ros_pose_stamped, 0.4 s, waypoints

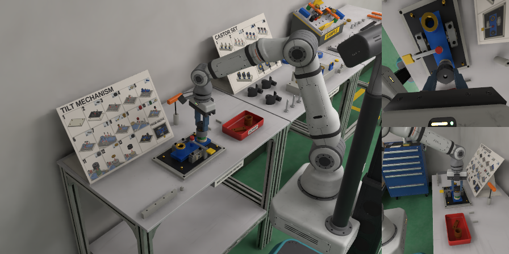R 525 127 110, 0 0 -100, 96 -29 0, 38. Camera -320 1263 1081, 51 -64 -57, -78 -62 0
pose: {position: {x: 0.5251, y: 0.1269, z: 0.1102}, orientation: {x: -0.802, y: -0.597, z: 0.000, w: 0.002}}
gripper: {position: 0.0384}

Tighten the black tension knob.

pose: {position: {x: 0.5256, y: 0.1258, z: 0.1100}, orientation: {x: -0.868, y: -0.497, z: 0.000, w: 0.001}}
gripper: {position: 0.0290}
